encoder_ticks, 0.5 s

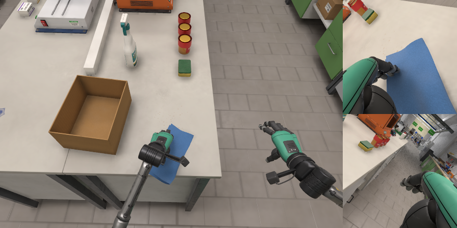R joints 19 68 -30 137 18 -57 59, 467 -197 152, 41 6 -91, 90 13 41, 96, tips 15 -12 123, 21 106 124, 4 106 125, -12 107 122, -28 104 102. L joints 13 20 -17 112 18 -76 10, 490 149 15, 2 -1 -100, -97 25 -3, 96, tips 16 8 123, 21 -104 125, 4 -106 125, -13 -107 122, -27 -102 104. Torso joints 324. Camera 142 138 832, 54 -1 -84, 2 -100 2
2267,2827,1710,3608,2257,1401,2716,96,15,-12,123,21,106,124,4,106,125,-12,107,122,-28,104,102,2196,2276,1851,3321,2249,1183,2164,96,16,8,123,21,-104,125,4,-106,125,-13,-107,122,-27,-102,104,324

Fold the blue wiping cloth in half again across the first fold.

2268,2825,1709,3607,2258,1400,2715,96,15,-12,123,21,105,125,4,106,125,-12,106,122,-29,105,102,2172,2227,1836,3343,2098,1142,2304,96,19,8,123,21,-105,125,4,-106,125,-13,-106,122,-28,-104,102,324
